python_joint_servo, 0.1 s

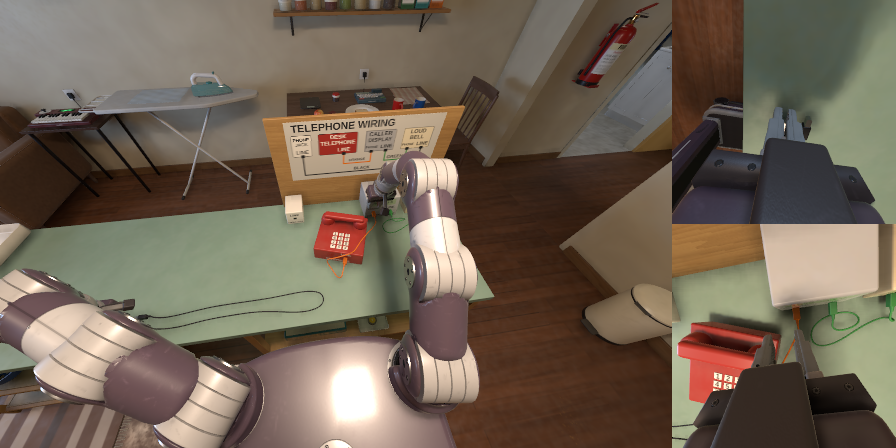R joints 8 47 7 77 11 29 -18, 632 -245 142, 36 4 -93, 4 -100 -2, 30. L joints 60 54 19 68 1 39 31, 311 611 24, 1 0 -100, 100 1 1, 7. Torso joints 706. Base. Camera 20 -9 777, 64 -9 -77, -14 -99 0
right.servo_j([0.135, 0.825, 0.120, 1.338, 0.186, 0.502, -0.321])
right.gripper.move(0.030)
left.servo_j([1.040, 0.942, 0.325, 1.190, 0.009, 0.678, 0.536])
left.gripper.move(0.007)
torso.move(0.706)
base.move(0.000, 0.000, 0.000)

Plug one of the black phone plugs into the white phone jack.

right.servo_j([0.098, 0.689, 0.117, 1.418, 0.282, 0.569, -0.424])
right.gripper.move(0.028)
left.servo_j([1.029, 0.817, 0.369, 1.305, 0.096, 0.616, 0.445])
left.gripper.move(0.000)
